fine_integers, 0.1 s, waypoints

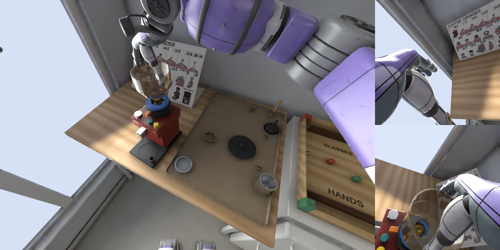R 476 125 332, 0 -1 -100, 76 65 -1, 96, tips 15 -16 120, 22 113 120, 4 113 122, -12 109 121. L 353 450 425, 11 0 -99, -99 0 -11, 96, tips 15 12 123, 21 -106 124, 4 -106 125, -13 -107 122. Base. Head 1 51. Camera 76 3 581, 63 1 -78, 2 -100 0
47587,12544,33230,-13185,-28494,117,9600,1506,-1634,12010,2158,11347,12034,409,11272,12200,-1249,10908,12102,35305,45011,42511,-21621,21673,-1160,9600,1503,1199,12308,2110,-10566,12423,397,-10620,12530,-1254,-10690,12154,0,0,0,228,8920

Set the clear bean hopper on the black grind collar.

47799,12664,31830,-13138,-28579,-10,9600,1210,-722,12211,2036,10036,12488,458,10739,12324,-1149,10222,12289,35276,44891,42527,-21663,21726,-1079,9600,1502,1198,12309,2111,-10565,12424,397,-10619,12530,-1255,-10691,12154,21,5,-1,174,8841
